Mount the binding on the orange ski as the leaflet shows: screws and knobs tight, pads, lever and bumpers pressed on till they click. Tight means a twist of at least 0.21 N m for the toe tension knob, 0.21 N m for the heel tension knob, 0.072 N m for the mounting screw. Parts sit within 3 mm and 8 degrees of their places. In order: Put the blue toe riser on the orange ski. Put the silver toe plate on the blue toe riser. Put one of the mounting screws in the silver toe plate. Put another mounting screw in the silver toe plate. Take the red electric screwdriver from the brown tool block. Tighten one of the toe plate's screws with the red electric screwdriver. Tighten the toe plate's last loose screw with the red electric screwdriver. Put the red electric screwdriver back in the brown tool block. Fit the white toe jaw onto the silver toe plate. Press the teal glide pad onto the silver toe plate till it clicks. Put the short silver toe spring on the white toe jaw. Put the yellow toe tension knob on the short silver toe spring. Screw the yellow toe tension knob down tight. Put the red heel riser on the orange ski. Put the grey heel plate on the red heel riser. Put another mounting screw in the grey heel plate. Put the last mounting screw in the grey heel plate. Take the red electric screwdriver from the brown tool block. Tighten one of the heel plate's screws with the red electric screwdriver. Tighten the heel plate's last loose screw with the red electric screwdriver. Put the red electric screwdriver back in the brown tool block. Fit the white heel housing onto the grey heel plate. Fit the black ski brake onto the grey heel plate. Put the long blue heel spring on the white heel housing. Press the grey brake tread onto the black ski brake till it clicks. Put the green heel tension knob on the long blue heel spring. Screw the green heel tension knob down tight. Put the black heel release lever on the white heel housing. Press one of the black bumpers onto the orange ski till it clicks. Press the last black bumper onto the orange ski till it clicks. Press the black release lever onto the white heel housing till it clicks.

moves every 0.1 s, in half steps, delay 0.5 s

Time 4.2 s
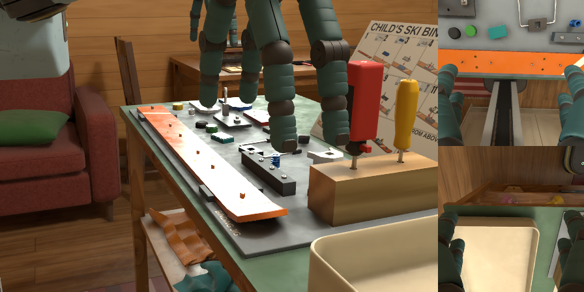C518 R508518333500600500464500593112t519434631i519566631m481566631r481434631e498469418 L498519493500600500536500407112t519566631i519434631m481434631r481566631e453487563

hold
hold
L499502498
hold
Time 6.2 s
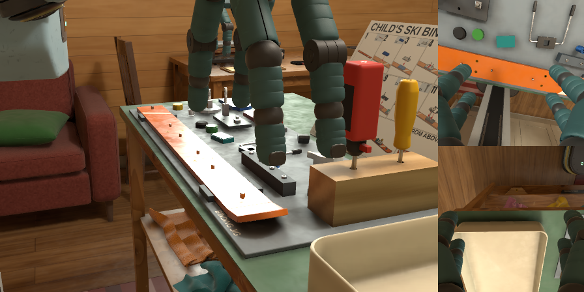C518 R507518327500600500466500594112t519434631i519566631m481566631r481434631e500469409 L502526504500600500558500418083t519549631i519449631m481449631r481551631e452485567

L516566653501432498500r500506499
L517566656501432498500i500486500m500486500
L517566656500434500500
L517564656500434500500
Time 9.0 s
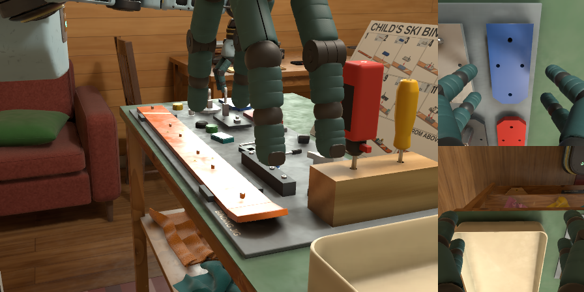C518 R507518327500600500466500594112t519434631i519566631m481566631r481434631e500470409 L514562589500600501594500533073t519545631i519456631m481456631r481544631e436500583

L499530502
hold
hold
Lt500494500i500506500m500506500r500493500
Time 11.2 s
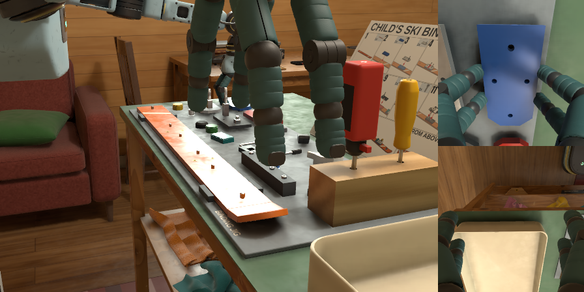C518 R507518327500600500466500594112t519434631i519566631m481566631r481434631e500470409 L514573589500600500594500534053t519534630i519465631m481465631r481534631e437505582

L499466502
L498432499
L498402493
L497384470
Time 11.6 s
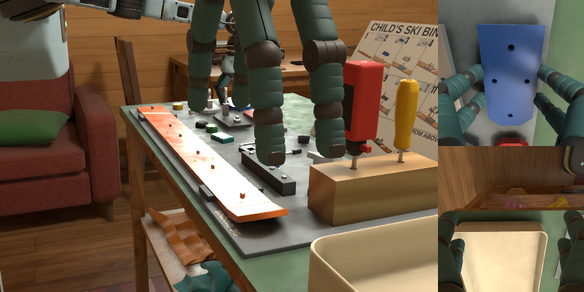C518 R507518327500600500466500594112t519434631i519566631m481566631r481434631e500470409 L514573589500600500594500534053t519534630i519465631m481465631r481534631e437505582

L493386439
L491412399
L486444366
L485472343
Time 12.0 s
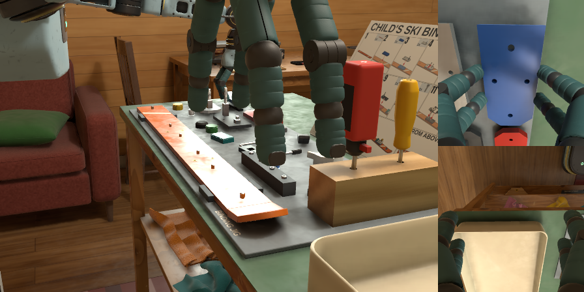C518 R507518327500600500466500594112t519434631i519566631m481566631r481434631e500470409 L514566589500600500594500534053t519534630i519465631m481465631r481534631e436503582

L482490332
L482498327
L482502325
L482504325
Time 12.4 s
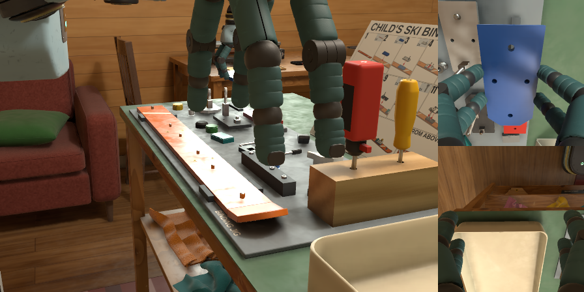C518 R507518327500600500466500594112t519434631i519566631m481566631r481434631e500470409 L513550579501600500594499534053t519534630i519465631m481465631r481534631e434496585

L483504323
L481502323
L480502325
L480502325
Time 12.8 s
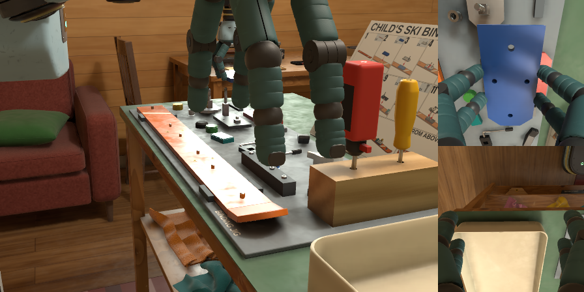C518 R507518327500600500466500594112t519434631i519566631m481566631r481434631e500470409 L511547550501600501594499534053t519534630i519465631m481465631r481534631e436496583

L480502327
L482502327
L481504329
L483516338
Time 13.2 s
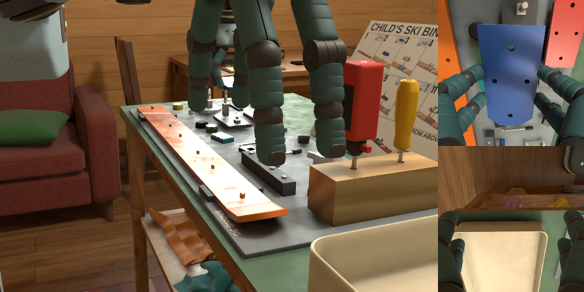C518 R507518327500600500466500594112t519434631i519566631m481566631r481434631e500470409 L509548526500600501594499534053t519534630i519465631m481465631r481534631e443496578

L483532351
L483556384
L487572419
L491580453
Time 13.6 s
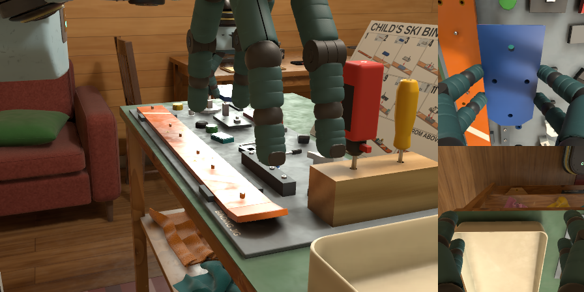C518 R507518327500600500466500594112t519434631i519566631m481566631r481434631e500469409 L506548495500600501594500534053t519534630i519465631m481465631r481534631e456496561

L494576477
L496556493
hold
hold
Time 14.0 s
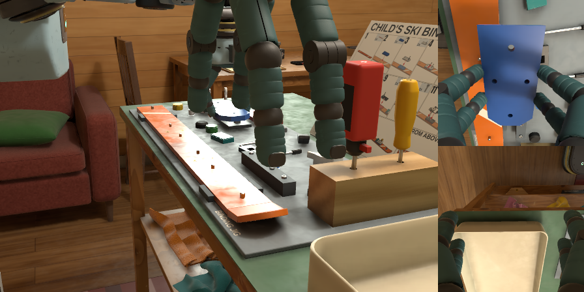C518 R507518327500600500466500594112t519434631i519566631m481566631r481434631e500469410 L504553476499600501594500534053t519534630i519465631m481465631r481534631e461498549

hold
hold
hold
hold
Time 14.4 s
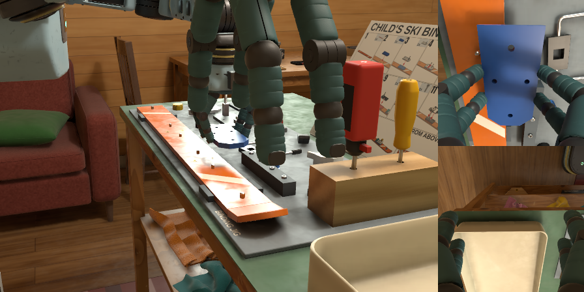C518 R507518327500600500466500594112t519434631i519566631m481566631r481434631e500469410 L504563472500600500594500534053t519534630i519465631m481465631r481534631e462503543

hold
L494502505
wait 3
L478506489
L460510473499500502500
L445516460498500501500
L444516458
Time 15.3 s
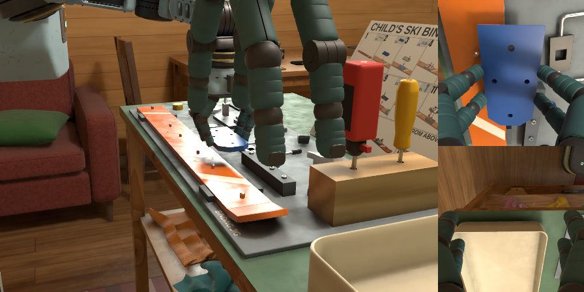C518 R507518327500600500466500594112t519434631i519566631m481566631r481434631e500469410 L504564471500600500594500534053t519534630i519465631m481465631r481534631e462503543

L457516470
L476516484
L489516497
L496516501
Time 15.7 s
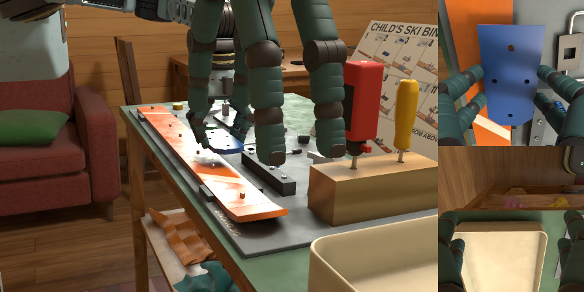C518 R507518327500600500466500594112t519434631i519566631m481566631r481434631e500469410 L501565469500600500594500534053t519534630i519465631m481465631r481534631e462504543

L497516503
L497518503
hold
hold
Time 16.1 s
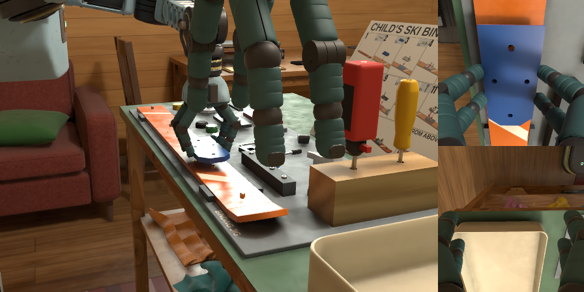C518 R507518327500600500466500594112t519434631i519566631m481566631r481434631e500469410 L495568464499600499594501534053t519534630i519465631m481465631r481534631e462505540

L496506505
hold
hold
Lt500480497i500535489m500535489
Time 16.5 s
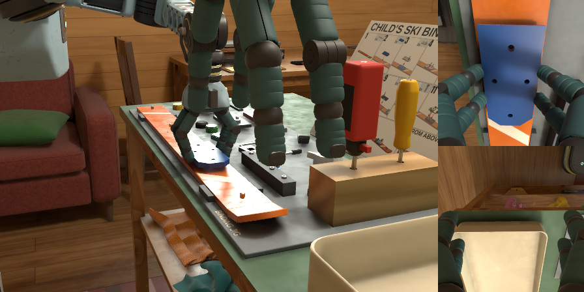C518 R507518327500600500466500594112t519434631i519566631m481566631r481434631e500469410 L495570464499600499594501534053t519534630i519465631m481465631r481534631e462506540

hold
L496506505
L496508505
L497510503
L497506503
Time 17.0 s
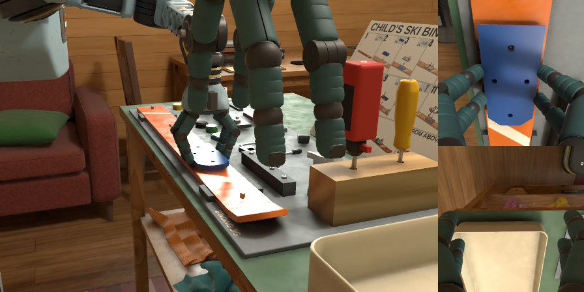C518 R507518327500600500466500594112t519434631i519566631m481566631r481434631e500469410 L494571464499600499594501534053t519534630i519465631m481465631r481534631e462507540

hold
hold
Lt500490499i500518497m500518497r500482497
Lt500499500i500499500m500501500r500501500
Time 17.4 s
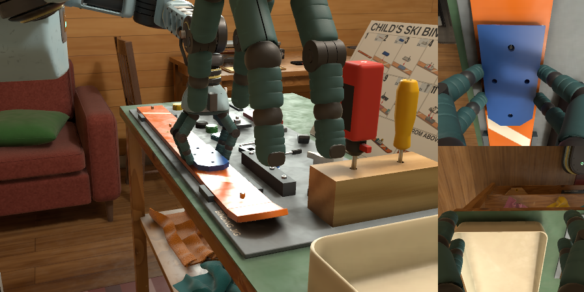C518 R507518327500600500466500594112t519434631i519566631m481566631r481434631e500469410 L494571464499600499594501534053t519535631i519465631m481465631r481534631e462507540

Lt500502500i500498500m500498500r500502500
Lt500504500i500496500m500496500r500504500
Lt500508500i500493500m500493500r500507500
Lt500508500i500493500m500493500r500508500
Li500496500m500496500r500505500
Lt500501500
hold
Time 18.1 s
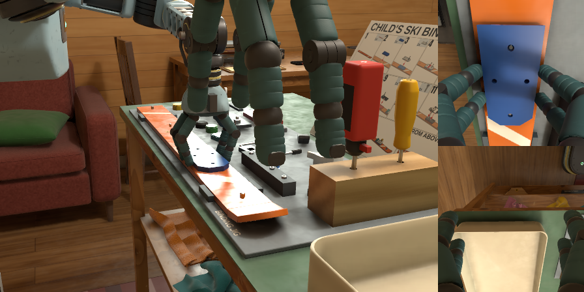C518 R507518327500600500466500594112t519434631i519566631m481566631r481434631e500469410 L494572464499600499594501534058t519536631i519462631m481462631r481537631e462507540

hold
L498488508
L496466513
L497448539t500502500i500498500m500498500r500502500
L496440576
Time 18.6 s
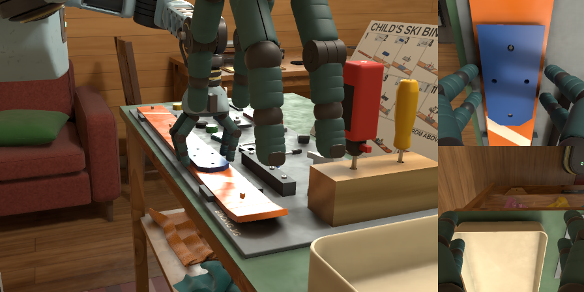C518 R507518327500600500466500594112t519434631i519566631m481566631r481434631e500469410 L494572464499600499594501534071t519544631i519457631m481457631r481543631e462507540

L494444615
L494454644
L491464660
L493470667
L492472671
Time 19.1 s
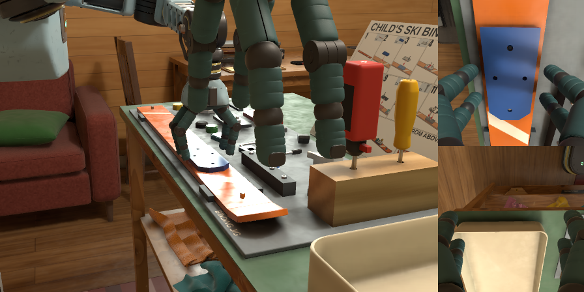C518 R507518327500600500466500594112t519434631i519566631m481566631r481434631e500469410 L494568465500600499594501534071t519544631i519456631m481456631r481543631e462505542

L492474671
L492474671
L492474671
L492474671502502501500
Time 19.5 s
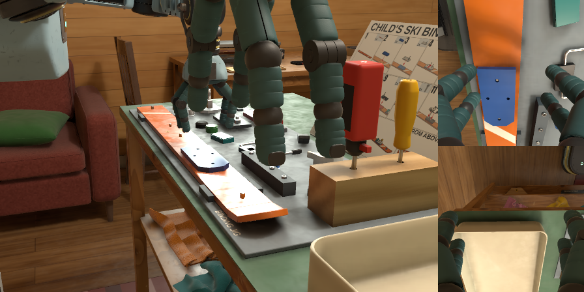C518 R507518327500600500466500594112t519434631i519566631m481566631r481434631e500469409 L494559487500600498594500534074t519545631i519455631m481455631r481545631e454501564

L491474673
L489476672
L491476673
L492476671502500501500e460474521
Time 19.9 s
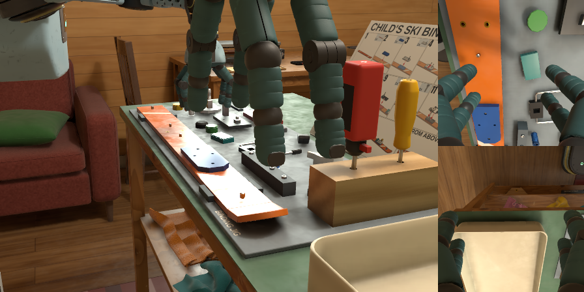C518 R507518327500600500466500594112t519434631i519566631m481566631r481434631e500469409 L493555509500600498594501534074t519545631i519455631m481455631r481545631e444499577

L492474671e466476515
L491484667
L490500662
L493532640
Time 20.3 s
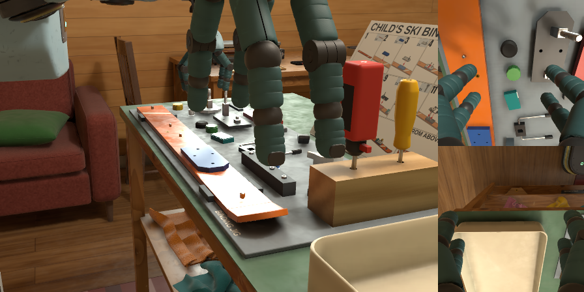C518 R507518327500600500466500594112t519434631i519566631m481566631r481434631e500470409 L493550535500600498594500533074t519545631i519455631m481455631r481545631e429497588

L495568607
L496590568
L497592537
L497574516502500499500
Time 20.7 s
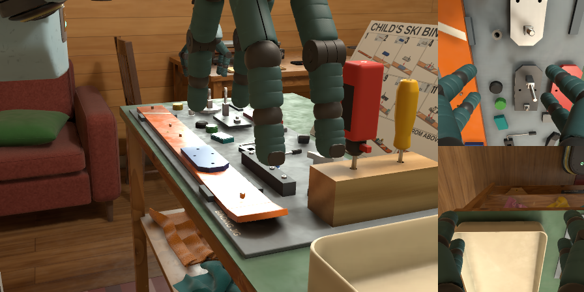C518 R507518327500600500466500594112t519434631i519566631m481566631r481434631e500469409 L492546561500600499594500533074t519545631i519455631m481455631r481545631e417494593

L496548505502500499500
L497524503
hold
hold
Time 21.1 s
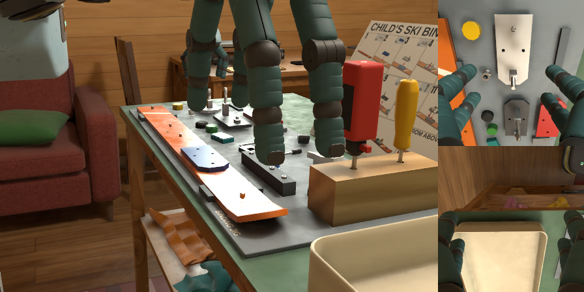C518 R507518327500600500466500594112t519434631i519566631m481566631r481434631e500469409 L491555580500600499594501533074t519545631i519455631m481455631r481545631e413497594

hold
hold
hold
hold
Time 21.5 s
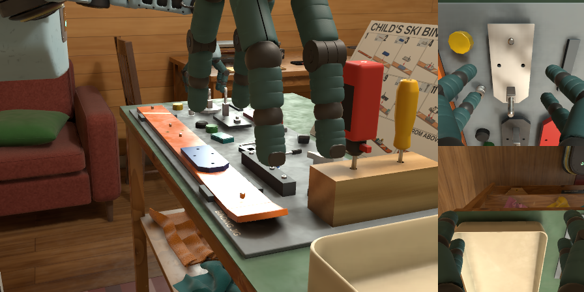C518 R507518327500600500466500594112t519434631i519566631m481566631r481434631e500469409 L491562581500600500594500533074t519545631i519455631m481455631r481545631e413499594

L502504501
hold
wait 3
L498518501
L498534501
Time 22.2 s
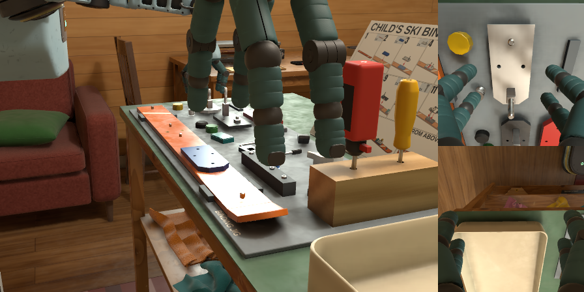C518 R507518327500600500466500594112t519434631i519566631m481566631r481434631e500469409 L491562581500600500594500533074t519545631i519455631m481455631r481545631e413499594

L498550501500498500500
L498556501
L500552500
L500544500
hold
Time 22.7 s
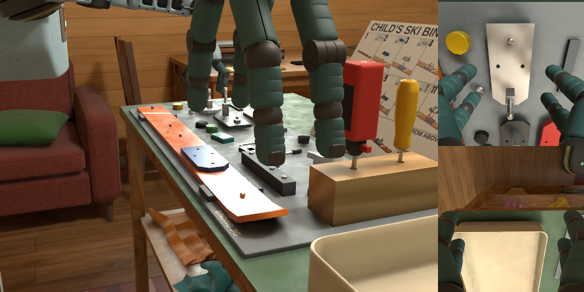C518 R507518327500600500466500594112t519434631i519566631m481566631r481434631e500469409 L492563581500600500594500533074t519545631i519455631m481455631r481545631e414499594

L498516501
hold
Lt500494500i500506500m500506500r500494500
Lt500488500i500512500m500512500r500488500
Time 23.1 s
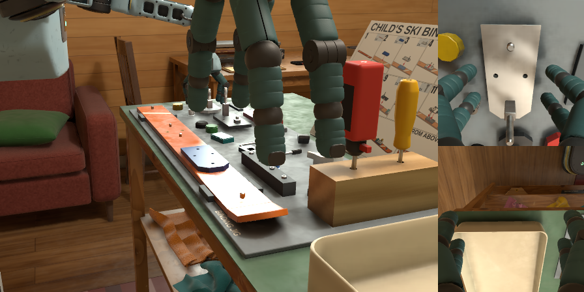C518 R507518327500600500466500594112t519434631i519566631m481566631r481434631e500469409 L492571581500600500594500534074t519545631i519455631m481455631r481545631e415502594

L499504502t500488500r500488500
Lt500496500i500506500m500506500r500494500
Lt500486498i500522496m500522496r500478496
Lt500474493i500540487m500540487r500461487
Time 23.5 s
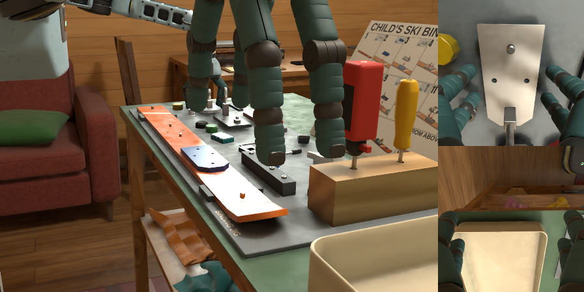C518 R507518327500600500466500594112t519434631i519566631m481566631r481434631e500469409 L492573581500600500594500534074t519545631i519455631m481455631r481545631e415503593

Lt500466488i500549478m500549478r500452478
Lt500469490i500547480m500547480r500455480
Lt500473492i500543483m500543483r500459484
Lt500476493i500540485m500540485r500462486
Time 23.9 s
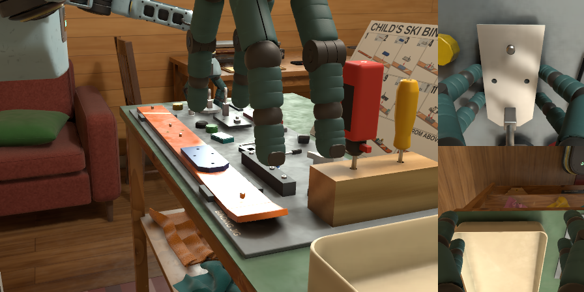C518 R507518327500600500466500594112t519434631i519566631m481566631r481434631e500469409 L492573581500600500594500534057t519536631i519463631m481463631r481536631e415503593

Lt500477494i500538487m500538487r500464488
Lt500478495i500536488m500536488r500466489
Lt500479495i500535489m500535489r500467490
Lr500468490
Lt500480495i500534489m500534489
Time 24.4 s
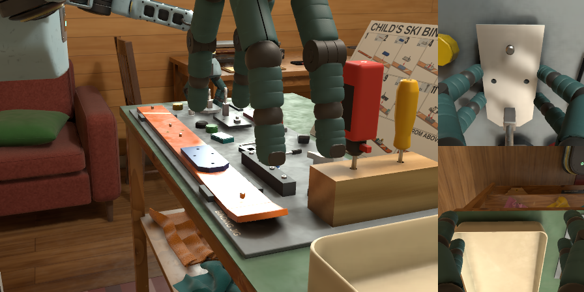C518 R507518327500600500466500594112t519434631i519566631m481566631r481434631e500469409 L492574581500600500594500534053t519534630i519464631m481464631r481534631e415503593

Li500534490m500534490
hold
L498500501
L498486501
L499464502
L499428502
L500396500
L500374487e521454498
L502370467e531450495
L507396429
L512430386t500480496r500469491
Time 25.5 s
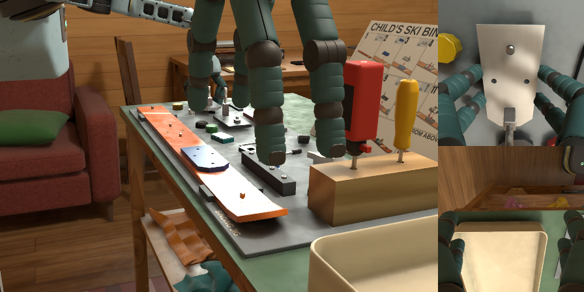C518 R507518327500600500466500594112t519434631i519566631m481566631r481434631e500469409 L492571581500600500594500534053t519534630i519464631m481464631r481534631e415502593

L515468354
L517496336
L516514329
L518522326
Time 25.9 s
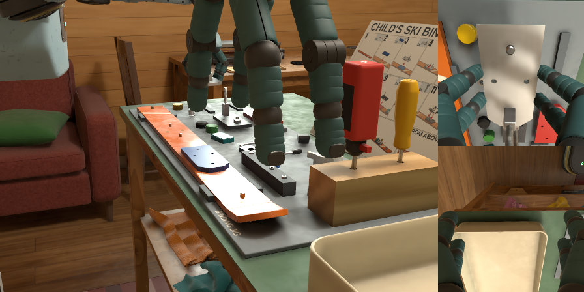C518 R507518327500600500466500594112t519434631i519566631m481566631r481434631e500469409 L492552578501600501594499534053t519534630i519464631m481464631r481534631e413497594

L518526326e631504421
L516526323e635502405
L516526323
L516526323
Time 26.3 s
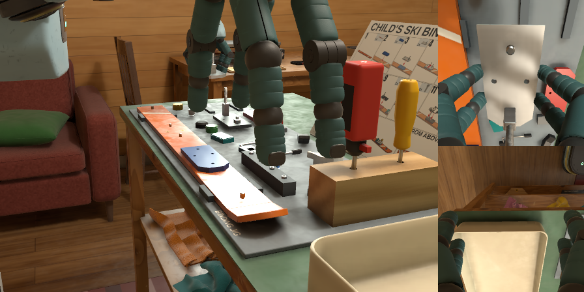C518 R507518327500600500466500594112t519434631i519566631m481566631r481434631e500470409 L495546556500600501594500534053t519534630i519464631m481464631r481534631e420494592

L516526323
L516526323
L516524325
L515526327
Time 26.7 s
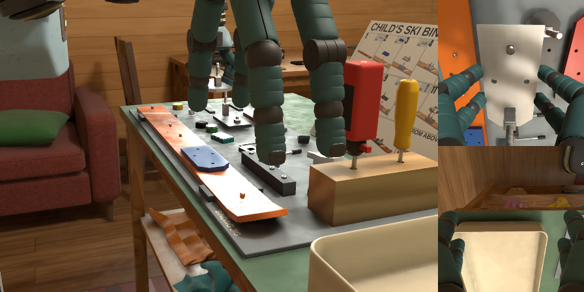C518 R507518327500600500466500594112t519434631i519566631m481566631r481434631e500469409 L498550529500600501594500534053t519534630i519464631m481464631r481534631e434496585

L514536339
L509546361
L506558399
L502560440
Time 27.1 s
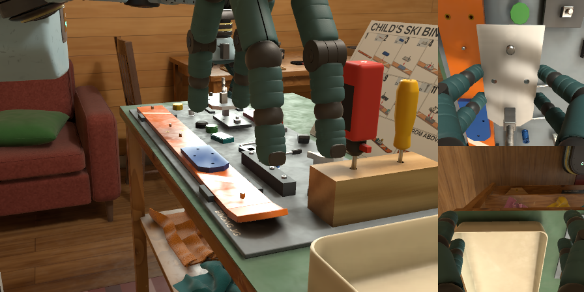C518 R507518327500600500466500594112t519434631i519566631m481566631r481434631e500469409 L501554499499600501594500534053t519534630i519464631m481464631r481534631e453498565

L498548472
hold
hold
hold
